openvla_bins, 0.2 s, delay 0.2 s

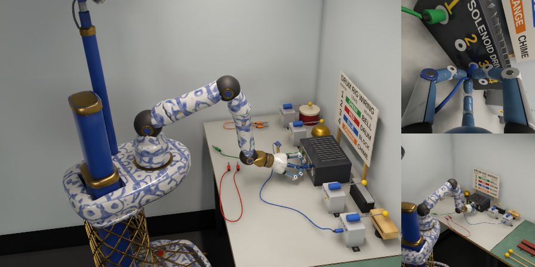R 432 147 1889, 94 22 25, 25 4 -97, 11, tips 0 -12 132, 15 9 132, -10 6 131. Base. Camera 1188, -6 -85 -53

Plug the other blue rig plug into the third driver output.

131 128 128 128 128 128 0 128 128 128 127 128 127 129 128 128 128 128 128
